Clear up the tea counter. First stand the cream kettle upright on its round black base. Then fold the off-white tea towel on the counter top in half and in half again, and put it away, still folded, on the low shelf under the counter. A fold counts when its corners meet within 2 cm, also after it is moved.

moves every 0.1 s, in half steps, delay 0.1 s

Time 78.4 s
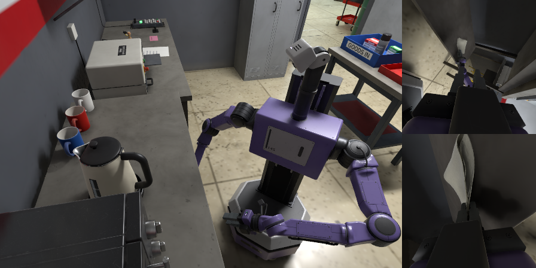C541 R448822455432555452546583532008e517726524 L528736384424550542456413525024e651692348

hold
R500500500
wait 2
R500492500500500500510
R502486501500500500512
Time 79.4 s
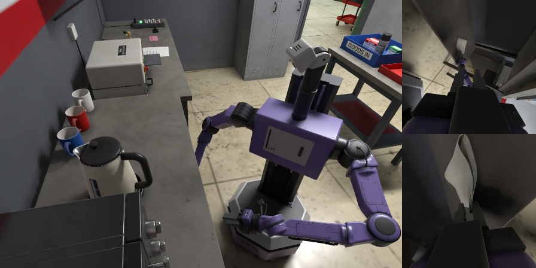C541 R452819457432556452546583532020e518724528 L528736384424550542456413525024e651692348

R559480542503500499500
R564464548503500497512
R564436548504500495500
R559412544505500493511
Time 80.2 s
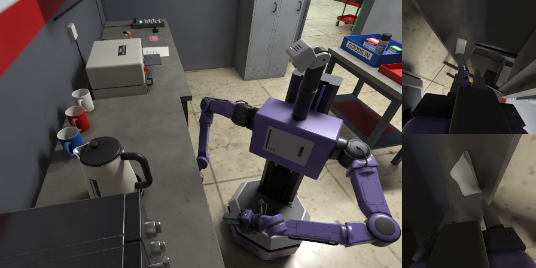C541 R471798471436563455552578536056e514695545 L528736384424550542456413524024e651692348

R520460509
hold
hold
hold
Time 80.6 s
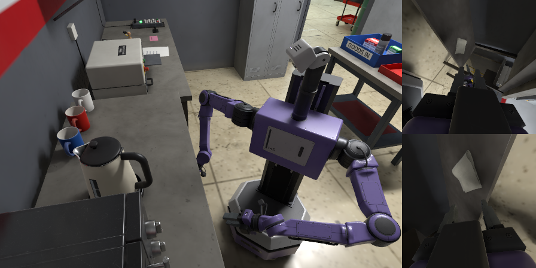C541 R473793472438564455553576537056e513690546 L528736384424550542456413524024e651692348

hold
hold
R500500500
hold
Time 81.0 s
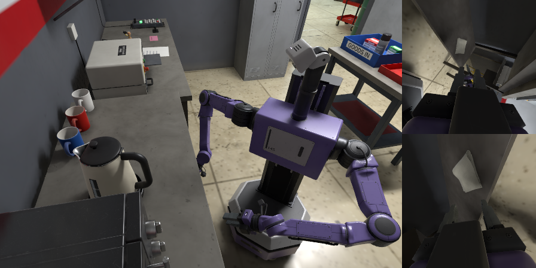C541 R473793472438564455552577537056e513690546 L528736384424550542456414525024e651692348

hold
hold
hold
hold
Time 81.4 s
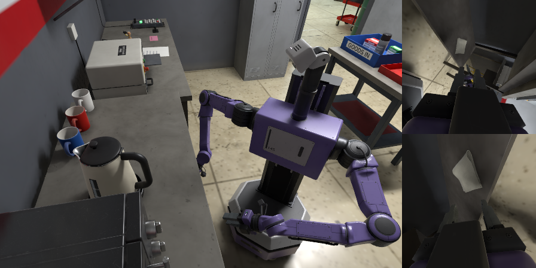C541 R473793472438564455553577537056e513690546 L528736384424550542456414525024e651692348

done
